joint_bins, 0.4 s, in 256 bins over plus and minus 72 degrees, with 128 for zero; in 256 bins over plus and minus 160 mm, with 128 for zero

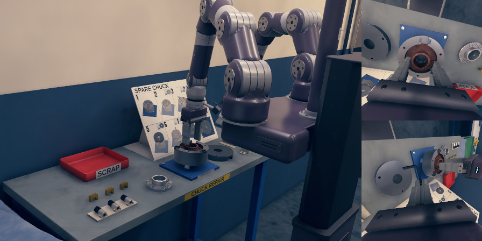R joints 21 26 58 76 53 55 -68, 389 -163 144, -2 71 -71, -1 71 71, 5. L joints -29 40 20 104 -1 16 32, 380 16 118, 0 1 -100, -3 100 1, 58. Torso joints 859. Base. Camera -486 1050 616, 64 -71 -30, -73 -68 7

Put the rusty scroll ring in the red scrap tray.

128 128 128 128 128 128 128 0 127 130 128 127 129 127 127 156 128 128 128 128
